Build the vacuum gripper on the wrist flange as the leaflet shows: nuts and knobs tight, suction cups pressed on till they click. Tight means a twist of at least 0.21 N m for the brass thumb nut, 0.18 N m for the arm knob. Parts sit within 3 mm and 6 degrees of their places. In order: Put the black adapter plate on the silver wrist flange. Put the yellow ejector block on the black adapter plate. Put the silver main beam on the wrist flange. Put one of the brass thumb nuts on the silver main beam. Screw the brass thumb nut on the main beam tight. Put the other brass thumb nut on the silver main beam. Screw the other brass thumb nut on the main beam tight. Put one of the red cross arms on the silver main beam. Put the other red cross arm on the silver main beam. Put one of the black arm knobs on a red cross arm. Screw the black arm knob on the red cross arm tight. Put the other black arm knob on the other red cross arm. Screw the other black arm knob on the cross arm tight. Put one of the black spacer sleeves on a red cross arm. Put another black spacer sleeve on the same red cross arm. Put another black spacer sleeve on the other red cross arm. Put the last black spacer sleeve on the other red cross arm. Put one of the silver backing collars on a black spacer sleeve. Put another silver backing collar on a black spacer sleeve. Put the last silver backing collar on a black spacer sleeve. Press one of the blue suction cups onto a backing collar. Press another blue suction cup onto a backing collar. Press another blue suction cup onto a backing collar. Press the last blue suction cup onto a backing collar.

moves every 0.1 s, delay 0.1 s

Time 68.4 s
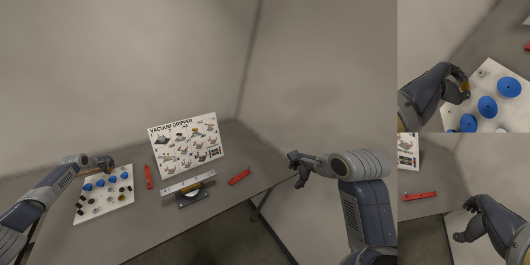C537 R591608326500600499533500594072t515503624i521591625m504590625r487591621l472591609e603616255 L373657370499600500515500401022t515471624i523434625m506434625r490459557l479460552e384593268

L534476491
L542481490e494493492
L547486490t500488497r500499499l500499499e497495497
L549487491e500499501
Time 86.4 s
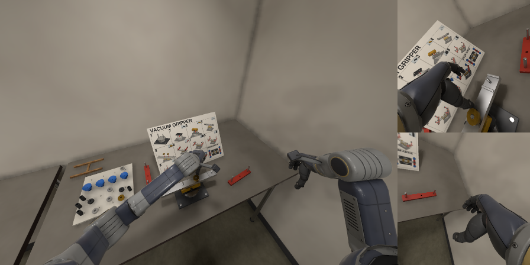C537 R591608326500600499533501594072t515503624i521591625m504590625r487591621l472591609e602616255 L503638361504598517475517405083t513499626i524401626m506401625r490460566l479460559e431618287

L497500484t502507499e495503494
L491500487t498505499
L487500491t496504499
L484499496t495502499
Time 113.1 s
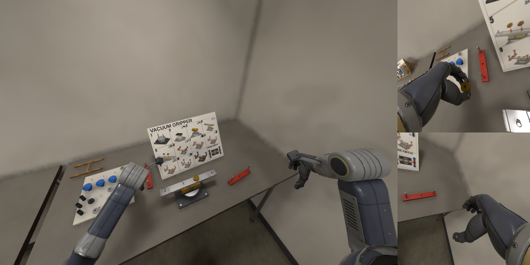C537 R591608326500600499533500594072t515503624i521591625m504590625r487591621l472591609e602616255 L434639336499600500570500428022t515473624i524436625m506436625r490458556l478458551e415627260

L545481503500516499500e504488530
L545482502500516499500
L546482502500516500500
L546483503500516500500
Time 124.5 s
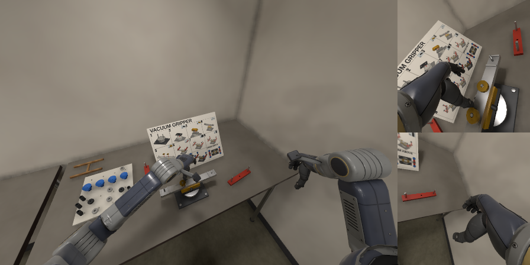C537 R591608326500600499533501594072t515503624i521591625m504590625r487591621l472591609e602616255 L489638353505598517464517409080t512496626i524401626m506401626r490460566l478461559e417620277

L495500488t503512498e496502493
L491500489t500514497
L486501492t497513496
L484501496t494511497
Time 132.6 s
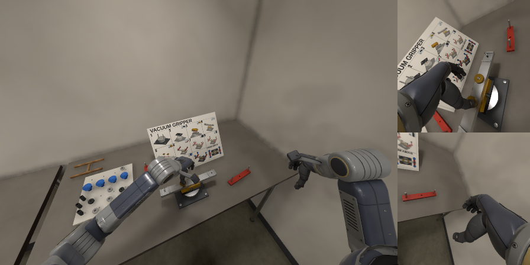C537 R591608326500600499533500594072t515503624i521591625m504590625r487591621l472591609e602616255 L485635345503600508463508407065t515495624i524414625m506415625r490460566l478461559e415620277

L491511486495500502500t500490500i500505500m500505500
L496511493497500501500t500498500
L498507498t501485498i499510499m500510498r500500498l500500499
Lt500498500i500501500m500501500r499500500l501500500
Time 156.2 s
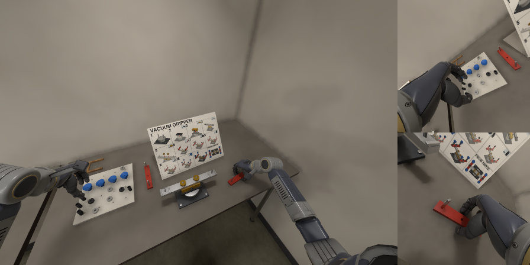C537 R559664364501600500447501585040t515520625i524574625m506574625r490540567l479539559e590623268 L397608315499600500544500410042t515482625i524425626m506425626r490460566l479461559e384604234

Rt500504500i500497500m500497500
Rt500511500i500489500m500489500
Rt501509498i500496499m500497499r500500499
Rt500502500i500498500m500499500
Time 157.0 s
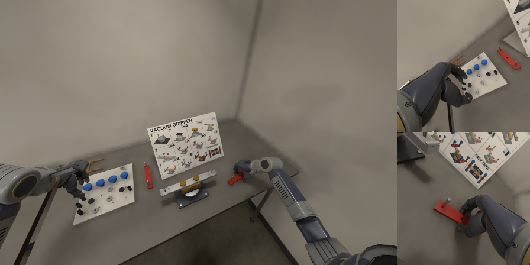C537 R559664364501600500447500585024t515528624i524567625m506567625r490540565l479539559e590622268 L397608315499600500544500410042t515482625i524425626m506425626r490460566l479461559e384604234

Rr500500497l501501497
Ri497479492r500500497l501501498
Rt505538482i497479493r500500497l500500498
Rt504536483i497480493m499482492r500500497l500500498
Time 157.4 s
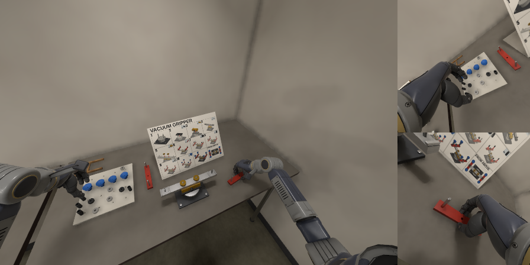C537 R559664364501600500447500585022t515530624i524566625m507566625r490540561l479540555e590622268 L397608315499600500544500410042t515482625i524425626m506425626r490460566l479461559e384604234

Rt504534485i498481494m499483493l500500498
Rt503531487i498483494m498485494r500501498l500501498
R501493499500499500500t503529488i498484495
R500487499500498500500t503528489i497485495m499486494r500501498l500501499
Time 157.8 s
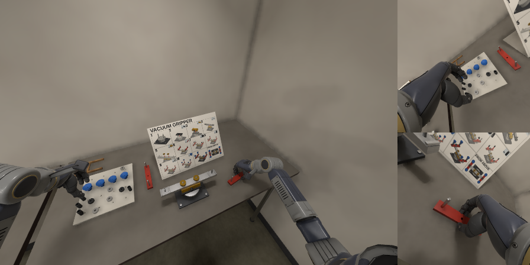C537 R559664364501600500447500585022t515529624i525566625m507566625r490540558l479540552e590622268 L397608315499600500544500410042t515482625i524425626m506425626r490460566l479461559e384604234

R498482499500494500500l500501499
R495480498500488500500t503527490m500487495r499501499
R491478497501485500500
R487478496500483500500
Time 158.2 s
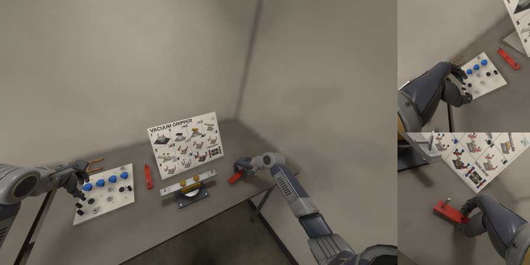C537 R558658364501600500439501579022t515529624i523566625m507566625r490541556l478542551e592620271 L397608315499600500544500410042t515482625i524425626m506425626r490460566l479461559e384604234

R484479496500482500500t503528489m499486494r500502499
R483481495500482501500
R482483495500482501500t504530488i498484495m499485494
R481483495500483500500
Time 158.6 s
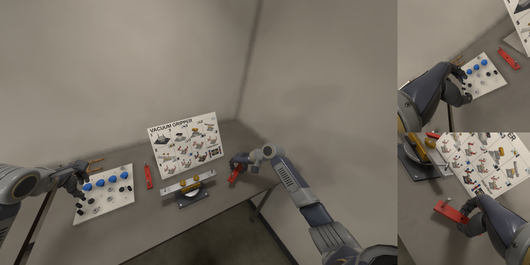C537 R551649363501600500420500560022t515529624i523566625m506566625r490543556l478542551e594615277 L397608315499600500544500410042t515482625i524425626m506425626r490460566l479461559e384604234

R481483495500483500500e501485518
R481483494500482500500
R481483494500482500500
R480483494500483500500
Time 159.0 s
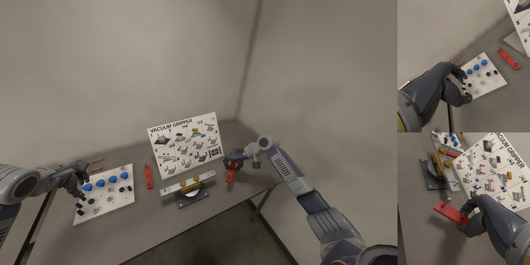C537 R543642361501600501407500537022t515529624i524566625m506566625r490543556l478542551e595610284 L397609315499600500544500410042t515482625i524425626m506425626r490460566l479461559e384605234

R480484494500483500500
R479484494500482501500
R479484494499482501500
R479484493500482500500
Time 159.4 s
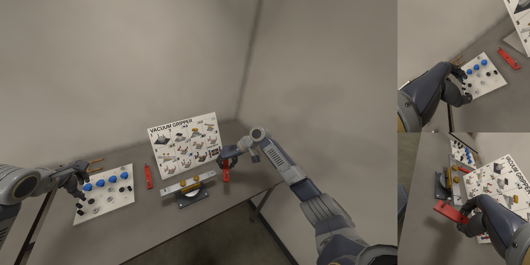C537 R533635359500600501401500510022t515529624i524566625m506566625r490543556l478542551e592605292 L397609315499600500544500410042t515482625i524425626m506425626r490460566l479461559e384605234

R479485494500483500500
R479486495500483500500
R479489495500483500500e486485519
R479492494500484500500
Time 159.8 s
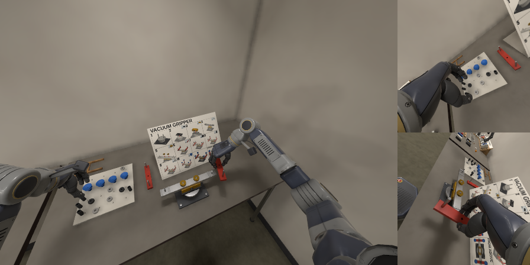C537 R524629356500600500401500483022t515529624i524566625m506566625r490543556l478542551e586599301 L397609315499600500544500410042t515482625i524425626m506425626r490460566l479461559e384605233

R484499494500486500500
R490505496500489500500
R496509497500493500500
R499509498500497501500
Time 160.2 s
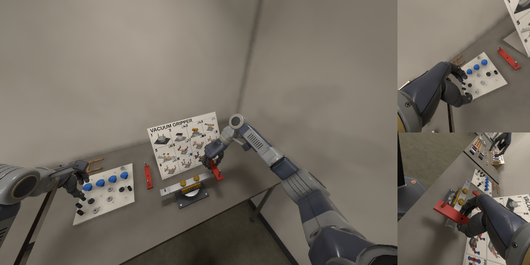C537 R517628354500600500407501463022t515529624i524566625m506566625r490543556l478542551e581595306 L397608315499600500544500410042t515482625i524425626m506425626r490460566l479461559e385604234

R501506498
R501501499500500500500
R501499499
hold
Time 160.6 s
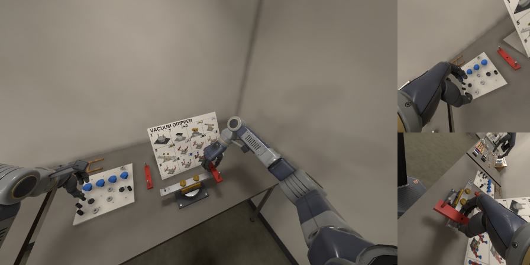C537 R516631354500600500408500460022t515529624i524566625m506566625r490543556l478542551e580596306 L397608315499600500544500410042t515482625i524425626m506425626r490460566l479461559e384604234

hold
R501500499
R502502499500499500500
R502502499
R501502498
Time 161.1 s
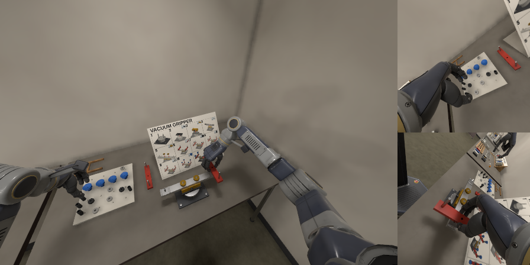C537 R517632354500600500409500460022t515529624i524566625m506566625r490543556l478542551e580596306 L397608315499600500544500410042t515482625i524425626m506425626r490460566l479461559e384605234

R501502498
R501502499t502529488
R501503499
R501503499
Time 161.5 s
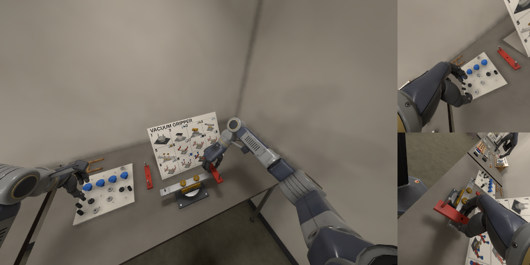C537 R517633354500600500409500459022t515529624i524566625m506566625r490543556l478542551e579597306 L397608315499600500544500410042t515482625i524425626m506425626r490460566l479461559e384605234

R501502499
hold
hold
hold
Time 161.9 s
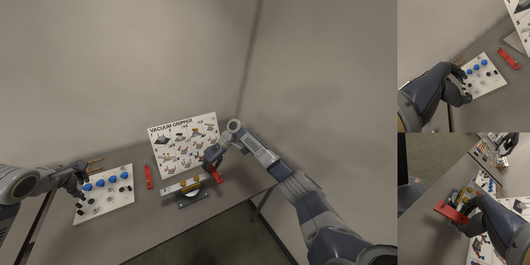C537 R517635354500600500409500459022t515529624i523566625m506566625r490543556l478542551e579597305 L397608315499600500544500410042t515482625i524425626m506425626r490460566l479461559e384605234

R501502499
R500505499501501500500
R500507499500502500500
R500506499500502500500
R500504499
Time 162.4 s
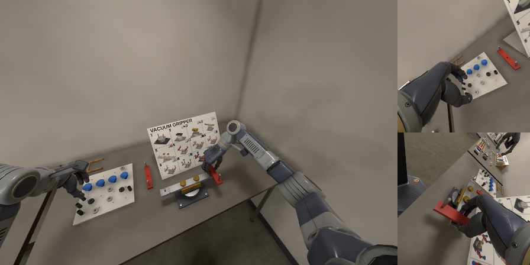C537 R517637354500600500408500461022t515529624i523566625m506566625r490543556l478542551e579599305 L397608315499600500544500410042t515482625i524425626m506425626r490460566l479461559e384605234

hold
hold
hold
R500501499
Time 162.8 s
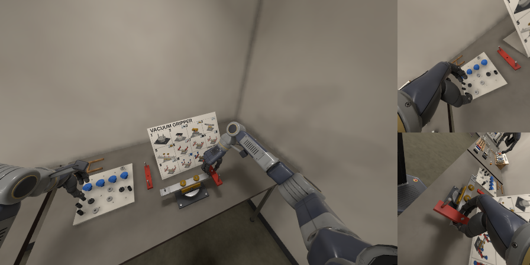C537 R516638354500600500408500461022t515529624i524566625m506566625r490543556l478542551e579599304 L397608315499600500544500410042t515482625i524425626m506425626r490460566l479461559e384605234

R500504499500499500500
hold
hold
Rt503523493i499488497m499489496l501500500 Lt500499500i500501500m500501500
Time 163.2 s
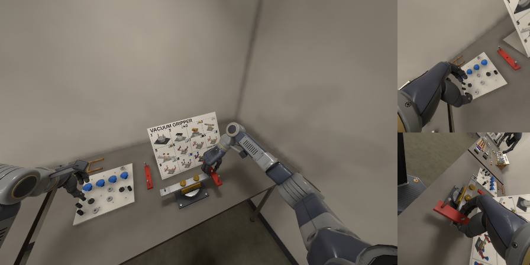C537 R516639354500600500408500461022t515529624i523566625m506566625r490543556l477542551e579600305 L397608315499600500544500410042t515482625i524425626m506425626r490460566l479461559e384605234

Rt501508498i500496499m500496499l501500500
R501501499t500499500i500501500m500501500l499500500
Rt500498500i500502500m500502500l499500500
Rt500498500i500504500m500504500l501500500
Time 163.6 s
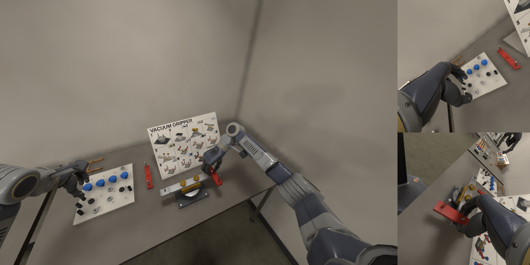C537 R516639354500600500408500460025t515526624i524566625m506567625r490543555l476542551e579600305 L397608315499600500544500410040t515481625i524425626m506426626r490460566l479461559e384605234

Rt500497499i500505500m500505500l501500500
Rt500492500i500511500m500510500r500498504l501499503
R500500499i500507500r500498506l501498505
Rr500497505l501499503
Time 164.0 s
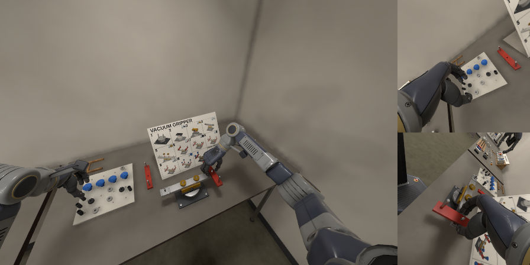C537 R516640354500600500408500460039t515521624i524575625m506575625r490542558l477541553e579600304 L397608315499600500544500410040t515481625i524425626m506426626r490460566l479461559e384605234

Rm500500501r500499505l501498503
R501498499m500499500r500499505l501499503
R501491499r500501503 L503501502500503500500
R501484498m500499500r500500502l501500502e504491503 L506503506500506500500
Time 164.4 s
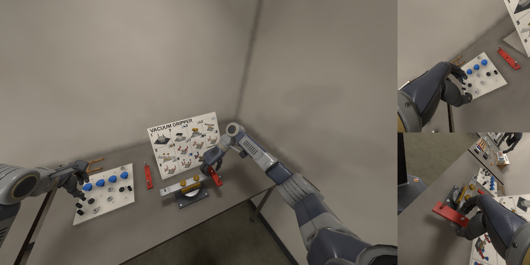C537 R516639354500600500408500460044t515518624i524576625m506577625r490540565l478539558e579600305 L397608315499600500544501410040t515481625i524426626m506426626r490460566l479461559e384604234

R502478498500504500500 L508506510500510500500
R505475497500509500500l500500501 L509509514500513500500
R510477495500514501500 L511511517500516500500
R515482494500517501500 L513512518500517500500
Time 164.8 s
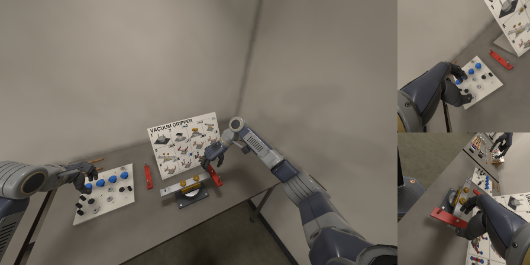C537 R518629354500600500405501469044t515518624i524576625m506576625r490540566l479539559e582597304 L401612321499600500528500404040t515481625i524426626m506426626r490460566l479461559e385606235

R519486493500518500500 L514512519500518500500
R520488492500518500500 L514512520501518500500e499499510
R521490491500518500500 L513512520501518500500
R521492491500518500500 L512512519501517500500
